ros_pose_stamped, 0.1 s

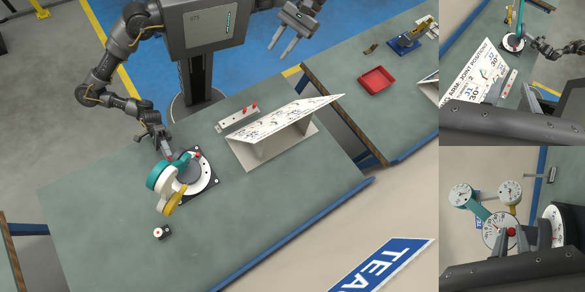R 537 -314 116, 97 12 19, 22 -26 -94, 17. L 429 112 424, 24 -54 -81, -91 -41 1, 40. Base. Camera 843 -278 965, -31 18 -93, 35 93 7
right_pose: {position: {x: 0.5370, y: -0.3142, z: 0.1164}, orientation: {x: -0.533, y: 0.348, z: -0.588, w: 0.499}}
right_gripper: {position: 0.0168}
left_pose: {position: {x: 0.4290, y: 0.1123, z: 0.4239}, orientation: {x: 0.799, y: -0.516, z: 0.257, w: 0.170}}
left_gripper: {position: 0.0397}
base: {forward: 0.0000, left: 0.0000, turn_left: 0.000}

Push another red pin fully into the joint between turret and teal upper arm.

right_pose: {position: {x: 0.5480, y: -0.3056, z: 0.1163}, orientation: {x: -0.534, y: 0.348, z: -0.588, w: 0.499}}
right_gripper: {position: 0.0002}
left_pose: {position: {x: 0.4291, y: 0.1124, z: 0.4241}, orientation: {x: 0.799, y: -0.516, z: 0.257, w: 0.170}}
base: {forward: -0.0001, left: 0.0000, turn_left: 0.000}
